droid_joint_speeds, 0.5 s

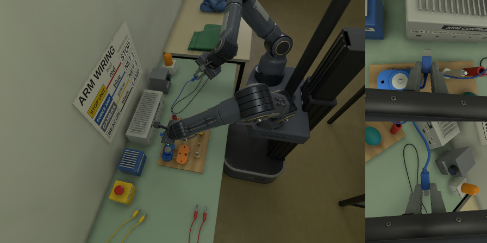R joints -16 48 56 98 100 -86 29, 434 78 272, 55 -9 -83, 74 -42 53, 13. L joints 33 31 10 100 10 19 136, 551 351 119, 53 -21 -82, -13 -98 16, 15. Torso joints 505. Base. Camera 290 758 982, 19 -49 -85, -97 -22 -8

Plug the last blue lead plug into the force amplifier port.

[0.07, 0.06, -0.02, 0.31, -0.70, 0.50, -0.36, 1.00, -0.40, 0.42, -0.42, -0.14, -0.02, -0.49, 0.24, 1.00, -0.001, 0.000, 0.000, 0.000]
